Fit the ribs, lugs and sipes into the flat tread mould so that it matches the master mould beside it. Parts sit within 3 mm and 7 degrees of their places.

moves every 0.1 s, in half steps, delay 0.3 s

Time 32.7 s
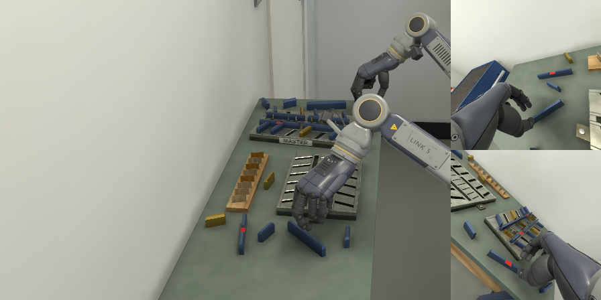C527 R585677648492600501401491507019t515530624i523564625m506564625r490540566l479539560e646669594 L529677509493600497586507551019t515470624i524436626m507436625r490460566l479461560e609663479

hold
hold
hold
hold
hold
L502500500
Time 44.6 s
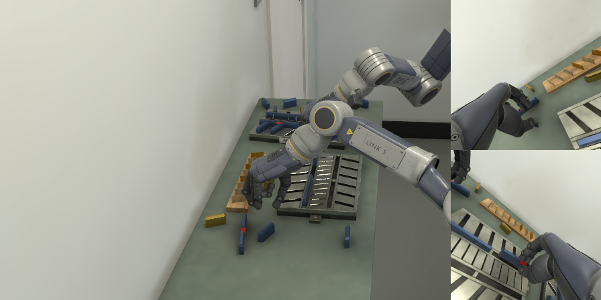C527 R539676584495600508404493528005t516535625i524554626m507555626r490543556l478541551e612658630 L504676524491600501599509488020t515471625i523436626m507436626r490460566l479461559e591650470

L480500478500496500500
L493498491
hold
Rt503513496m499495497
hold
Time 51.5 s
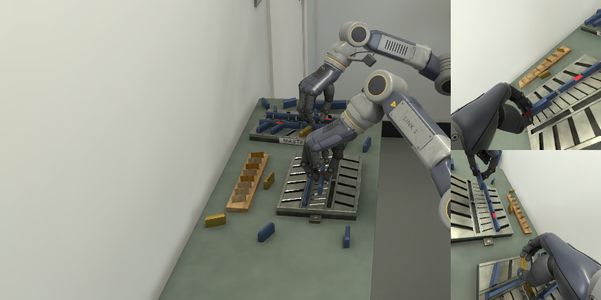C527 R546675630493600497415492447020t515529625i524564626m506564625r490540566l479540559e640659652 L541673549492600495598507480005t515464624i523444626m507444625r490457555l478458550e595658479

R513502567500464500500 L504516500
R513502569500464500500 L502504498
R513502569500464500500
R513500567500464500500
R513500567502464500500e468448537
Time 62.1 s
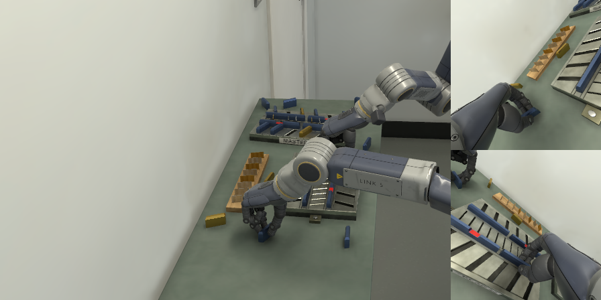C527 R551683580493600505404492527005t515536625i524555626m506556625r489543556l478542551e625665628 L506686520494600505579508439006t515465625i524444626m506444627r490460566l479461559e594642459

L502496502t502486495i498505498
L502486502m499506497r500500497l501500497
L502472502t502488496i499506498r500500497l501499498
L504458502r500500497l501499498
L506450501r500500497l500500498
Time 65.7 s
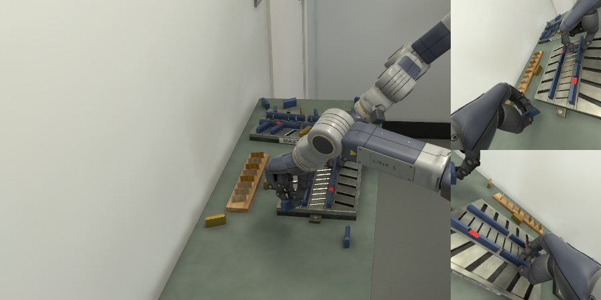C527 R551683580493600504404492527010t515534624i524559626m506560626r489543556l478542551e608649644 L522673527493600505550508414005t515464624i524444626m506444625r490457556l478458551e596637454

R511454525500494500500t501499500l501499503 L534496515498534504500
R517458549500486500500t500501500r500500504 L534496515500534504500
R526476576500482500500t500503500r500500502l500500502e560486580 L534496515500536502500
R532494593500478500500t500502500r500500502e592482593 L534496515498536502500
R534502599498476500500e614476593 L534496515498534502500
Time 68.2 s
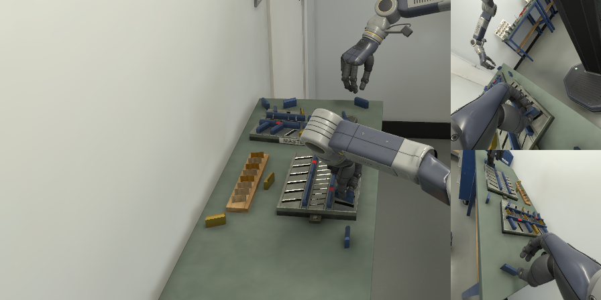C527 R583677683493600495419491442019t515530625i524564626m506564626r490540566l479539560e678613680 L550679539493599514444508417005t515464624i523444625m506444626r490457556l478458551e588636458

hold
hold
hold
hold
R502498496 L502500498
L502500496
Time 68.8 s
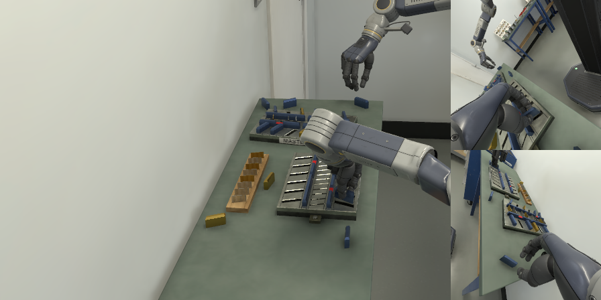C527 R584677685493600495420492440019t515530625i524564626m506564626r490540566l479539560e677612680 L550679539493599514444508417005t515464624i523444625m506444626r490457556l478458551e588636458

hold
hold
R502502496
R503512488 L502502498502500502500
R504522479 L502506498502498502500
R506528477502502500500 L502508500t500489496i499506498
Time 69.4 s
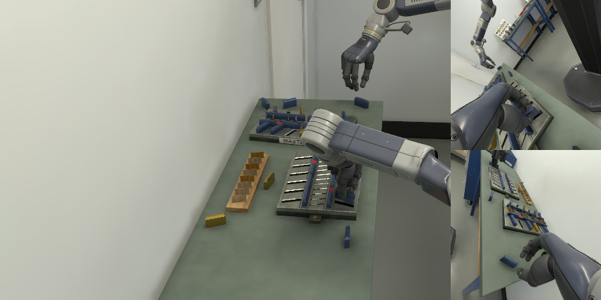C527 R584677685493600495420492440019t515530625i524564626m506564626r490540566l479539560e677612680 L550679539493599514444508417005t515464624i523444625m506444626r490457556l478458551e588636458

R506530481 L500508500
R507528485 L504506498
R505524491t500505500i500494500m500495500 L506504495
R504514496i500493500m500494500 L502504498497500494500
Rt500505500i500493500m500494500 L498504500493500487500
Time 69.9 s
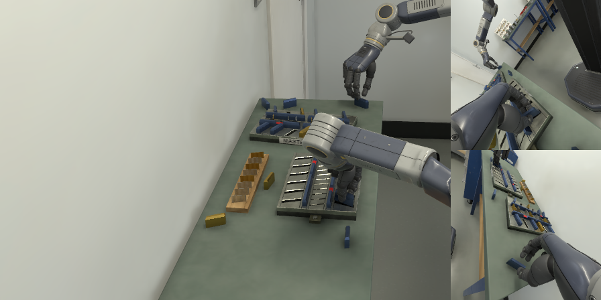C527 R585684680494600496420492441019t515530625i524564626m506564626r490540566l479539560e678616678 L549681539492599515445508417005t514464624i523444625m506444626r490457556l478458551e590638458

Rt500505500i500493500m500494500 L496506502490500483500
Rt500505500i500493500m500494500 L496508502491500487500
Rt500500499i500498499m500496500 L498504500493500493500
Rt500506498i499495498m500498498r500500499
Rt501512496i498494497m500497497r500500497l500500498
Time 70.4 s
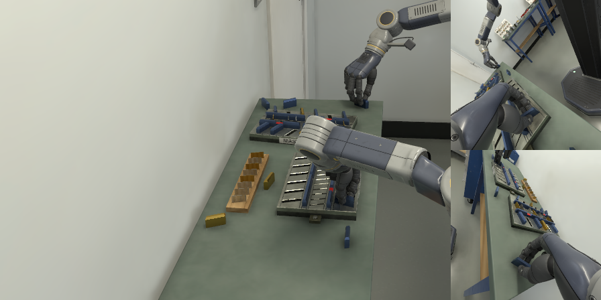C527 R585687679493600496420492441007t515535625i524556627m506557626r490540566l479539560e678618678 L549683539502600509446509417005t514464624i523444625m506444626r490457556l478458551e584636461

R502496500t501515495i498493497m500496497
R500480498r500500497l501500497e497484506
R500462498t502513496r500500497e501472508
R499444492m499494497l501501497e503468508
R495436486r500500497e501464508 Lt502489497m500506497
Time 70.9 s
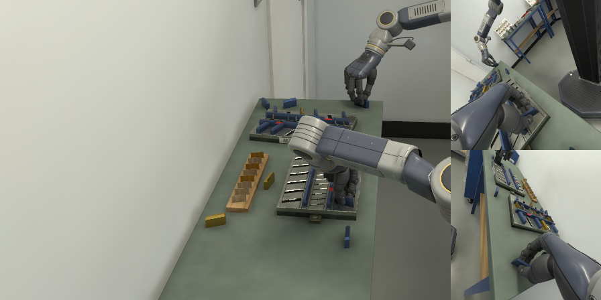C527 R585686680493600496420492441005t515535624i524554626m507556625r490540564l479539558e678616678 L549683539504600507446508416005t514464624i523444625m506444626r490457556l478458551e583636461

R490456477
R485482469498500500500r500501497l500500498
R490496479
L502500500
Rm500495498r500501498l500501498
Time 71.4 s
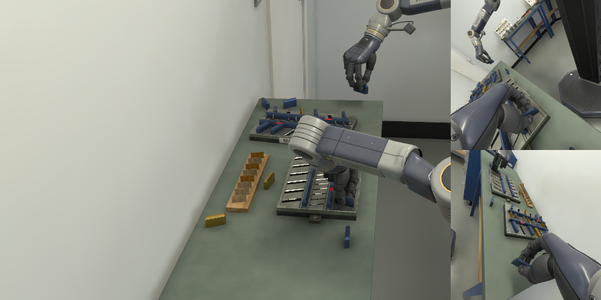C527 R583674676493600496420492441005t515535624i524555626m506556625r490540560l479540554e679610680 L549683539503600507446508416005t515464624i523444625m507444625r490457556l478458551e583636461

hold
R500498496
R490498479502494500500r500501499l500501499 L502502498
R478498458502486502500 L502504498t501491497i500504498m499504498
R463496435502478502500e455498517 Lt500497499i500502499m500501499
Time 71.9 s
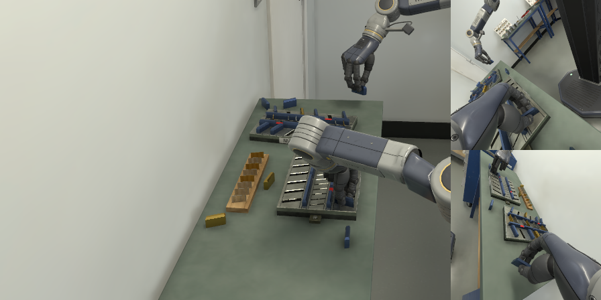C527 R582674674494600495420492441005t515535624i524555626m507556625r490542557l478541551e678610680 L549683539503600507446508416005t515464624i523444625m507444625r490457556l478458551e583636461

R451494418504472502500e438496520 Lt500501500i500499500m500499500
R447496411504468504500e428498519 Lt500503500i499498500m500498500
R447496409502468504500e419504514 Lt500504500i499497500m500497500
R448496409502468504500e415502511 Lt500505501i500496500m500497500
R448496409502468504500e410504505 L502500498t500506501i500497500
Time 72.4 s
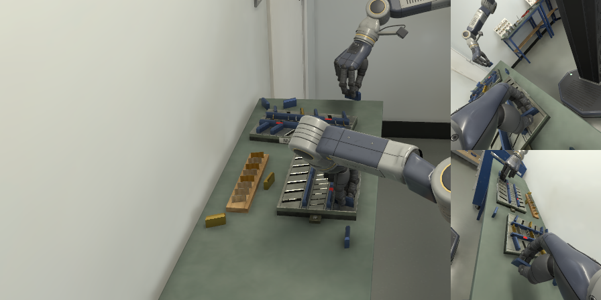C527 R573674659493600497432493427005t515535624i524555626m507556625r490543556l478542551e665610684 L549683539503600507446508416007t515464624i524443626m507442626r490457556l478458551e583636461

R448496409503468506500e405508498 L502482498t500506501
R446494409503470506500e405506492 L502460496502498500500t500508501i500497500m500497500r500501501l500501501
R446494409503470506500e400504484 L501452492502490500500t500502500r500501502
R449496411502468504500e397508474 L501458488500480500500r500502506l501502505
R451496411500468504500e400510466 L502476482500472500500t500498500r500501504l501501503
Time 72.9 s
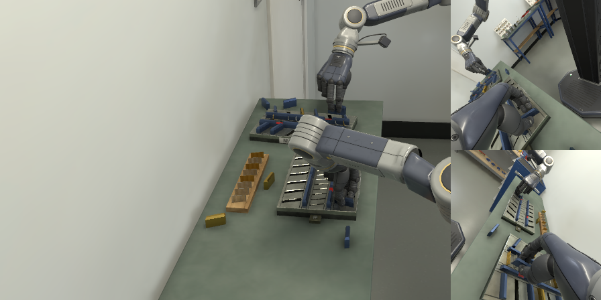C527 R558673634491599496458493410005t515535624i524555626m507556625r490543556l478542551e640611685 L549681539504600507446508416016t515470625i523438625m507439626r490457556l478458551e583634460

R451496411501468506500e401508458 L500494478500466500500r500501507l501501506
R449496411501468506500e402506450 L500502478500462500500
R451498415501470506500e408506443 L502502478500462500500r500501504l500501504
R458508428501476506500 L502500478500464500500e546506481
R470522447500482504500 L502500480500464500500e545506483
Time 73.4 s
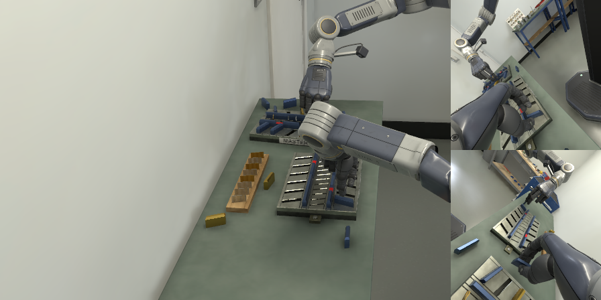C527 R543672609488599495487493401005t515535624i524555626m507556625r490543556l478542551e613612675 L549674535502600508467508406019t515470625i523436625m507436626r490459563l479460557e592635454

R485530471498490502500t503513496m499494497 L502502480500464500500e547510487
R497530492 L502502480500464500500e547510489
R502518502 L502500482500464500500
L502500480500464500500
L502502480500464500500
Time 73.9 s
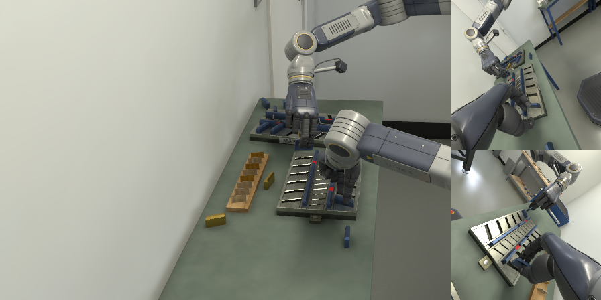C527 R534678594487599492505493400005t515535624i524555626m506556625r490543556l478542551e601616664 L548675529499600508502508400019t515470625i523436625m507436626r490460566l478461560e606637450

L500502478500464500500
L500500478500464500500
L502500480500462500500
L502502482498462500500
L502502480498464500500
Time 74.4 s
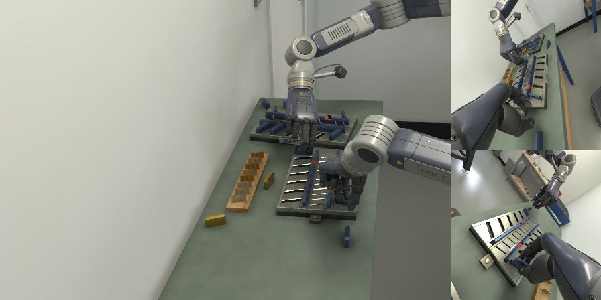C527 R534679595486599492505493400005t515535624i524555626m506556625r490543556l478542551e601617664 L548675523497600508536509407019t515470625i523436625m507436626r490460566l478461560e619641450

L500500480500464500500
L500500480500464500500e533508509
L502502480500464500500e525488491
L502502480500464500500e511454467
L502502478500464500500e502438458
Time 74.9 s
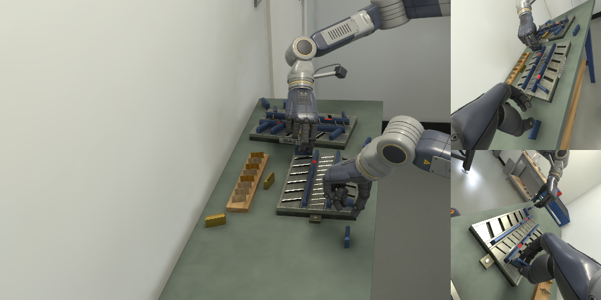C527 R534679595486599492505493400005t515535624i524555626m506556625r490543556l478542551e601617664 L547676517494600506566508425019t515470625i523436625m507436626r490460566l478461560e630644452

L500500478500464500500e497446466
L500500480500462500500e496464478
L502502482500464500500e497478488
L502502482500466500500e497488494
L500500484500470500500e496498498
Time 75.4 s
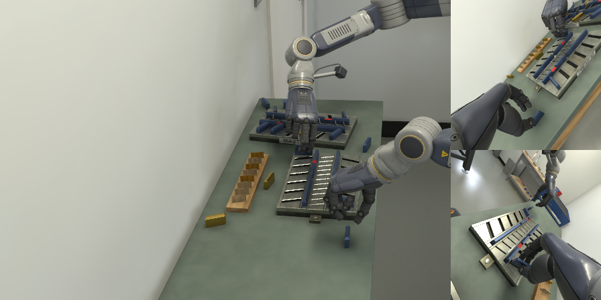C527 R534679595486599492505493400005t515535624i524555626m506556625r490543556l478542551e601617664 L547677511493600504588508452019t515470625i523436625m507436626r490460566l478461560e632631444

L501500488500478500500e496502500
L501500492500486500500e496504500
L502500496500492500500e496504500
hold
hold
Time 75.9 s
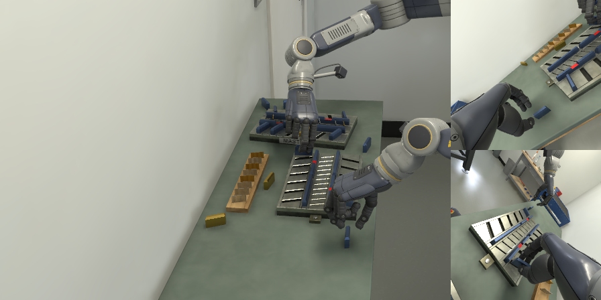C527 R534679595486599492505493400005t515535624i524555626m506556625r490543556l478542551e601617664 L547677507492600502597508477019t515470625i523436625m507436626r490460566l478461560e632630443

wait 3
R502498502 L504498502
hold
hold
L502500502
hold
L502502502
R504502500500498500500 L501510512e482500500
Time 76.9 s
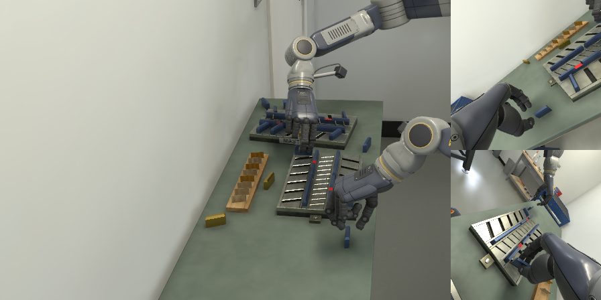C527 R534679595486599492505493400005t515535624i524555626m506556625r490543556l478542551e601617664 L547677507492600502598508479019t515470625i523436625m507436626r490460566l478461560e632630443

R504504498 L498522520e468498497
R502506496 L498530522e466498497
R500508496 L500532518e472500501
R504506500 L501528512e478498500
R508504501 L505522508t500495500i500504500m500505500e486500501
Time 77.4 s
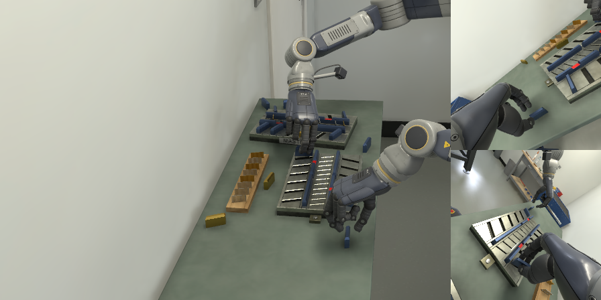C527 R534680594487599492506493400005t515535624i524555626m506556625r490543556l478542551e600617664 L546682510492600502598508479019t515470625i523436625m507436626r490460566l478461560e627630443

R504502502501500494500 L504512504t500494500i500505500m500506500e492502501
R498504502502500484500 Lt500494500i500505500m500506500e494502503
R496506500502500482500m500495498 Lt500494500i500506500m500506500
R496508500502500484500 Lt500494500i500506500m500506500
R500504500501500490500 Lt500499499i500506500m499501499
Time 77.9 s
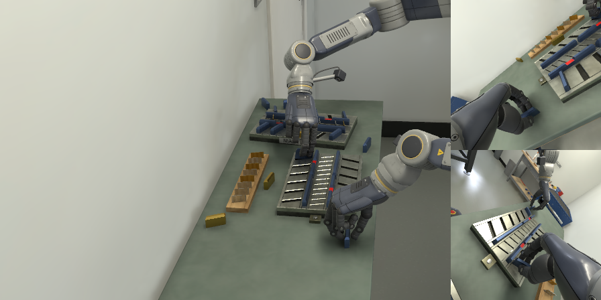C527 R534682594492599493505493400005t515535624i524555626m506556625r490543556l478542551e598617662 L546687512492600502598508479009t515465625i523440626m507442626r490460566l478461560e624630443

Lt500494498i500502499m499503498
Lt501489496i499503498m499505497r500499498l501499498
L504498502t502484495i499504497m500507497r500500497
L502486502i499505498r500500497l501500497e483482492
L502472500t501487496i499506498r500500497l500500497e471464487
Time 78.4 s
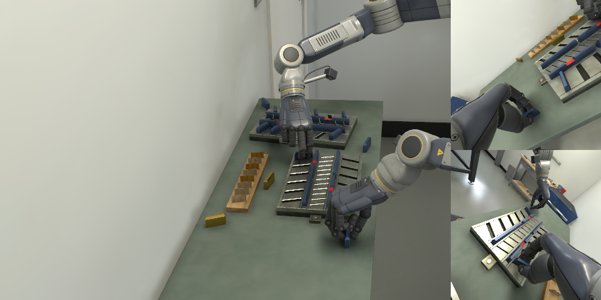C527 R534683594500600494505494400005t515535624i524555626m506556625r490543556l478542551e595617658 L546687512492600502598508479005t515464625i524443626m506443626r490460565l479461559e624630443

L502460500r500500497e473462487
L502452504r500500497l500500498e477470490
L505454514r500500497l501499498e476482496
L509462525
L507478529r500499497l500499498
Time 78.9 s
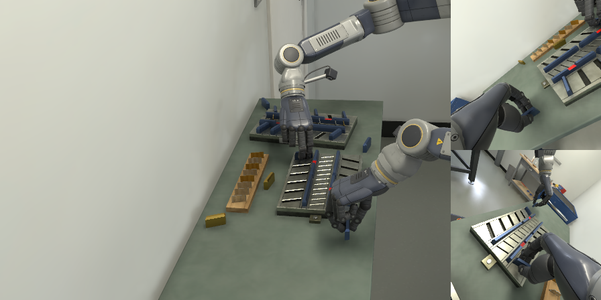C527 R534683594500600494505494400005t515535624i524555626m506556625r490543556l478542551e595617658 L546679512492600502598508480005t515463625i524443626m507443626r490460560l479460555e620623440

L507492525
L504498516
L503498506r499499499l500499499
hold
hold
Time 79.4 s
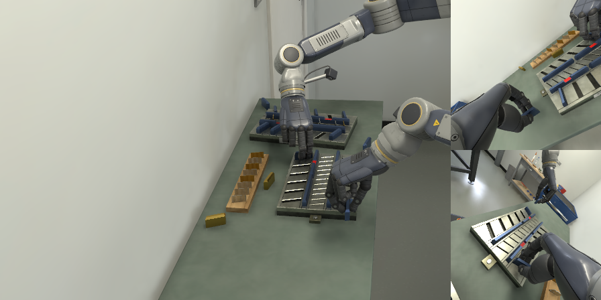C527 R534683594500600494505494400005t515535624i524555626m506556625r490543556l478542551e595617658 L547674518492600502598508479005t515463625i524443626m507443626r490459557l479459552e614624441

Lr500498499l500500499
Re501520494
Re509538491
Re511546487
Re508546483
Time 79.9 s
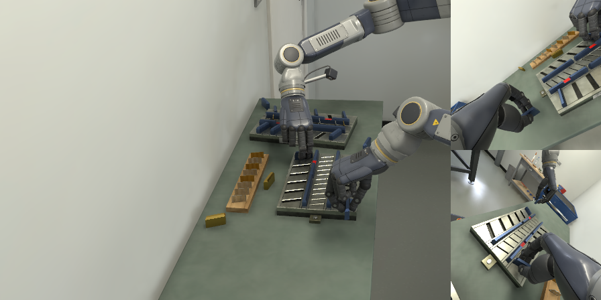C527 R534683594500600494505494400005t515535624i524555626m506556625r490543556l478542551e596619658 L547674518492600502598508479005t515463625i524443626m507443626r490457556l478458551e614624441

Re508544481
Re508540479
Re506530481
hold
hold
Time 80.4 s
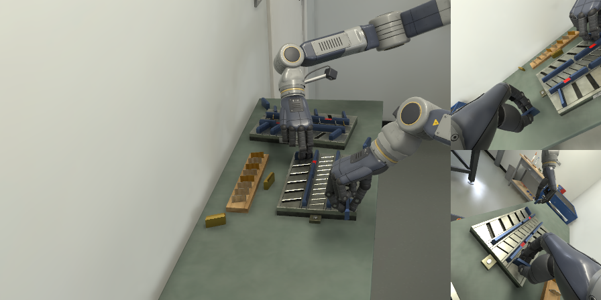C527 R533683594500600494505494400005t515535624i524555626m506556625r490543556l478542551e599631654 L547674518492600502598508479005t515463625i524443626m507443626r490457556l478458551e614624441

hold
Le503516508
Le520544518
Le531560527
Le536566535
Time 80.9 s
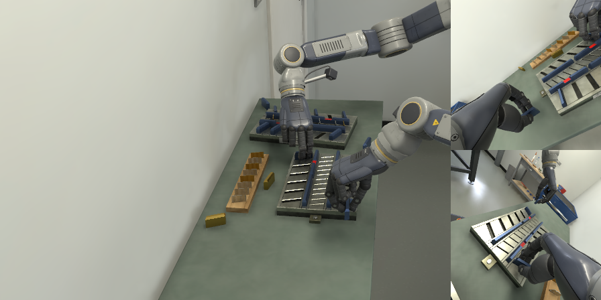C527 R533683594500600494505494400005t515535624i524555626m506556625r490543556l478542551e599633653 L547674518492600502598508480005t515463625i524443626m507443626r490457556l478458551e614625442

Le534564539
Le533562543
Le531560549
Le530558553
Le521544544
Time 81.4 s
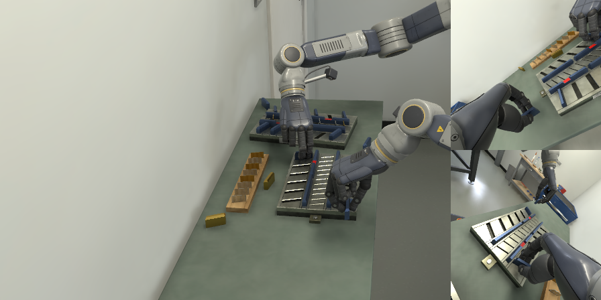C527 R534683594500600494505494400005t515535624i524555626m506556625r490543556l478542551e599633653 L547674518492600502598508479005t515463625i524443626m507443626r490457556l478458551e625642451

hold
hold
R502500500i499494498 L504498504498506500500
R502502500t502510497i499495499m500496499 L505498510498516500500e485478475
Rt501503499i500498499m500499499 L504498516498526502500e473456456
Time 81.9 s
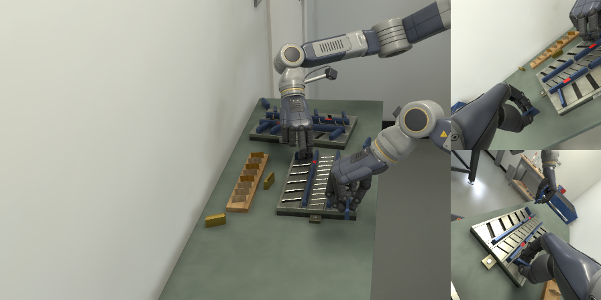C527 R534683594500600494505494400005t515535624i524555626m506556625r490543556l478542551e599633653 L547674518492600502598508479005t515463625i524443626m507443626r490457556l478458551e630651459

Rt500499500i500501500m500501500 L504498518498532502500e467444451
Rt500498500i500502500m500502500 L506498519498534500500e470450461
Rt500496500i500503500m500503500 L506496519498536500500e473458471
Rt500495500i500504499m500504499 L506496519496536502500e473464477
R504498502t500495500i499503499 L506496519498536502500e472464479
